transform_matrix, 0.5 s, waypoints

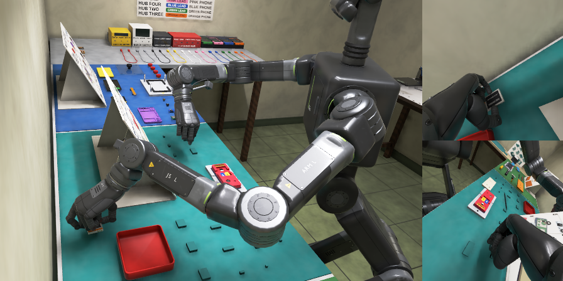R 446 -52 60, 0 -1 -100, -50 87 -1, 0, tips 21 44 80, 18 47 124, 6 44 75, -10 40 66, -23 38 60. L 597 383 24, 0 0 -100, -82 -57 0, 18, tips 17 -24 106, 17 -69 107, 7 -45 63, -10 -42 56, -22 -42 51. Base. Camera 306 993 634, 6 -88 -47, -99 -13 12
right matrix: -0.868 -0.497 0.002 0.446 -0.497 0.868 -0.010 -0.052 0.003 -0.009 -1.000 0.060; gripper: 0.000; thumb: 0.021 0.044 0.080; index: 0.018 0.047 0.124; middle: 0.006 0.044 0.075; ring: -0.010 0.040 0.066; little: -0.023 0.038 0.060
left matrix: 0.571 -0.821 -0.001 0.597 -0.821 -0.571 -0.004 0.383 0.003 0.003 -1.000 0.024; gripper: 0.018; thumb: 0.017 -0.024 0.106; index: 0.017 -0.069 0.107; middle: 0.007 -0.045 0.063; ring: -0.010 -0.042 0.056; little: -0.022 -0.042 0.051
base: 0.000 0.000 0.000

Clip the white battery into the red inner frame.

right thumb: 0.021 0.045 0.080; index: 0.018 0.048 0.125; middle: 0.006 0.043 0.075; ring: -0.010 0.040 0.067
left matrix: 0.559 -0.829 -0.001 0.582 -0.829 -0.559 0.001 0.406 -0.001 0.000 -1.000 0.038; gripper: 0.002; thumb: 0.017 -0.027 0.105; index: 0.018 -0.064 0.106; ring: -0.011 -0.043 0.056; little: -0.021 -0.041 0.052
base: 0.000 0.000 0.001
